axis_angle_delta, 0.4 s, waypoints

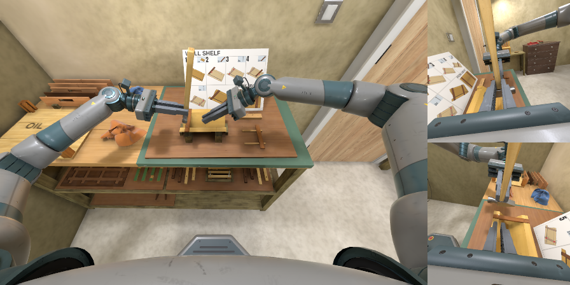R 605 34 145, -1 82 -57, 100 1 0, 10. L 602 111 195, 2 -98 -20, -100 -2 1, 15. Base. Head 0 52. Camera 131 1 597, 61 0 -79, 0 -100 0

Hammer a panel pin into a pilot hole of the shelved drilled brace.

right position: 0.0 -0.1 0.1; rotation: 0.27 0.50 -0.82 0.5; gripper: 1.0
left position: -0.1 -0.3 0.9; rotation: 0.01 -0.37 -0.93 0.5; gripper: 0.0
base: 0.0 0.0 0.0
